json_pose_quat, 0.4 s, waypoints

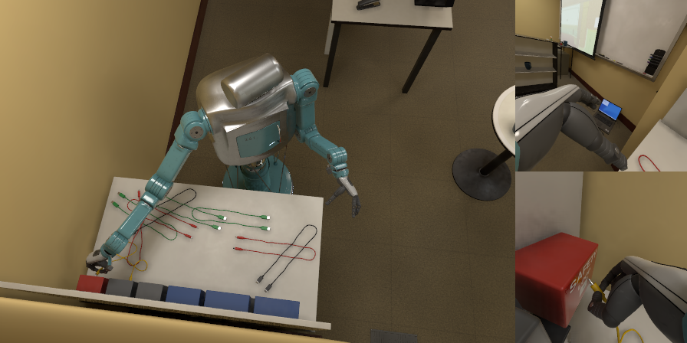R 364 -828 143, 40 -26 -88, -54 -84 0, 0, tips 22 35 106, 19 55 108, 7 45 63. L 529 197 192, 53 -62 -58, -76 -64 0, 96, tips 15 12 123, 21 -106 124, 4 -106 125. Base. Camera 861 -245 1781, -37 11 -92, 39 92 -4
{"right": {"position": [0.364, -0.828, 0.143], "rotation": [0.069, 0.930, -0.275, 0.233], "gripper": 0.000, "thumb": [0.022, 0.035, 0.106], "index": [0.019, 0.055, 0.108], "middle": [0.007, 0.045, 0.063]}, "left": {"position": [0.529, 0.197, 0.192], "rotation": [0.194, 0.805, -0.374, 0.417], "gripper": 0.096, "thumb": [0.015, 0.012, 0.123], "index": [0.021, -0.106, 0.124], "middle": [0.004, -0.106, 0.125]}, "base": [0.000, 0.000, 0.000]}

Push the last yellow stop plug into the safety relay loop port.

{"right": {"position": [0.359, -0.829, 0.137], "thumb": [0.022, 0.048, 0.100], "index": [0.021, 0.044, 0.102], "middle": [0.007, 0.045, 0.062]}, "left": {"position": [0.530, 0.197, 0.192]}}
